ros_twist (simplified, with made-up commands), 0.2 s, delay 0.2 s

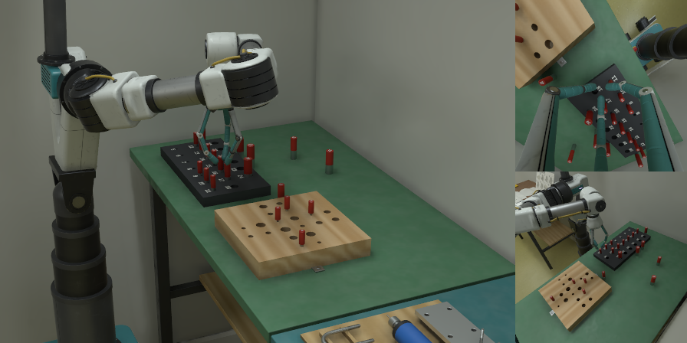R 367 -132 983, 0 0 -100, -39 92 0, 21, tips 0 -17 199, 14 8 199, -14 8 199. Base. Camera -356 -1986 1819, 37 84 -40, 91 -41 0

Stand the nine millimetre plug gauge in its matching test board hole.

twist: {linear: {x: -0.024, y: 0.190, z: -0.044}, angular: {x: -0.02, y: 0.00, z: 0.00}}
gripper: {position: 0.021}
thumb: {thumb_x: 0.000, thumb_y: 0.000, thumb_z: 0.000}
index: {index_x: 0.000, index_y: 0.000, index_z: 0.000}
middle: {middle_x: 0.000, middle_y: 0.000, middle_z: 0.000}
cmd_vel: {linear: {x: 0.000, y: 0.000}, angular: {z: 0.00}}
